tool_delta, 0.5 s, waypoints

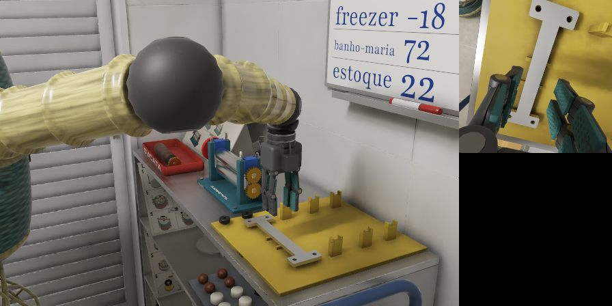R 111 433 975, 0 100 -1, 91 0 42, 44. Base. Camera 546, -1 30 95, 100 2 0

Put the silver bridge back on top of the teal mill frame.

R502499575499500500501 B500500500
